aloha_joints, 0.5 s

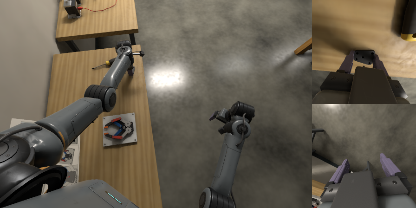R joints 19 -3 -7 79 -2 -98 9, 536 -177 69, 0 0 -100, 0 -100 0, 94. L joints 39 10 20 38 23 -76 81, 580 457 14, 0 0 -100, 81 58 0, 57. Torso joints 609. Base. Camera 206 29 835, 29 18 -94, 53 -85 0
[0.683, 0.169, 0.354, 0.655, 0.404, -1.334, 1.420, 0.61, 0.324, -0.046, -0.123, 1.376, -0.034, -1.703, 0.165, 1.00, 0.609, 0.000, 0.000, 0.000]

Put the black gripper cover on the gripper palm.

[0.492, 0.146, 0.261, 1.071, 0.484, -1.584, 1.285, 0.50, 0.322, -0.046, -0.123, 1.378, -0.035, -1.704, 0.165, 1.00, 0.609, 0.000, 0.000, 0.000]
